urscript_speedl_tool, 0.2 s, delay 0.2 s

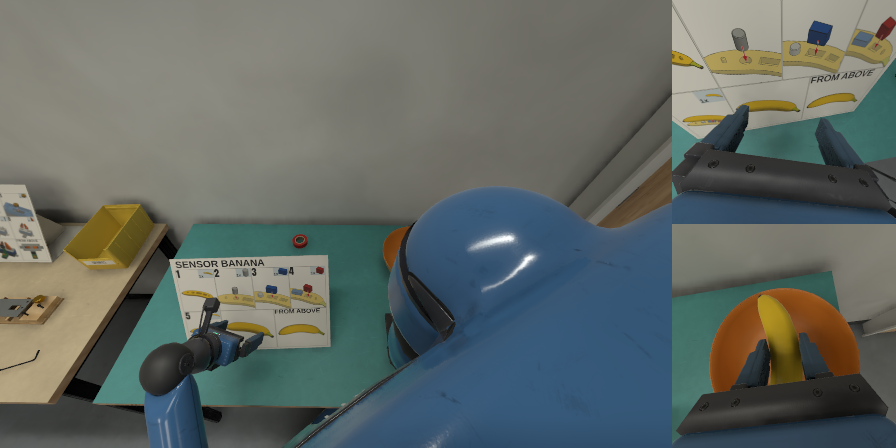R 323 667 553, -3 81 59, 100 1 4, 42. L -241 645 234, 17 82 55, 96 0 -29, 94. Base. Camera 806, 0 72 69, 100 0 0

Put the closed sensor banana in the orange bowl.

speedl(in_tool([-0.089, 0.002, 0.132, -0.02, 0.00, -0.01]), a=5) # right
rq_move(168) # right
speedl(in_tool([0.000, 0.000, 0.000, 0.00, 0.00, 0.00]), a=5) # left
rq_move(0) # left
set_base([0.000, 0.000, 0.00])
